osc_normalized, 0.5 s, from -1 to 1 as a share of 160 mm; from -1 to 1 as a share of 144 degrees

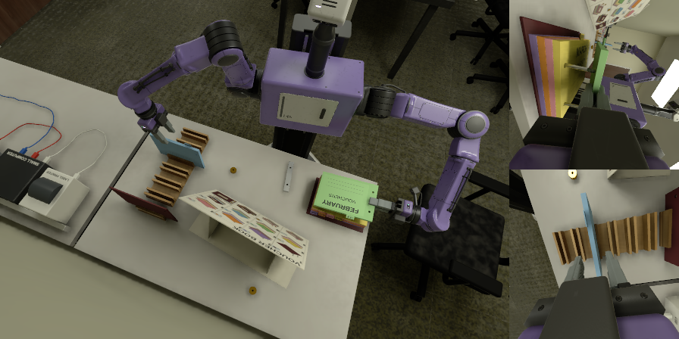R 288 -487 191, 4 26 -97, 98 -17 -1, 42. L 367 301 98, -16 -98 -12, -2 -12 99, 10. Base. Camera 775 -68 1048, -43 -8 -90, -19 98 1

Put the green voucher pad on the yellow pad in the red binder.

[0.002, 0.001, -0.001, 0.000, 0.000, 0.000, 0.10, -0.001, 0.000, -0.069, 0.000, 0.000, 0.000, 1.00, 0.000, 0.000, 0.000]
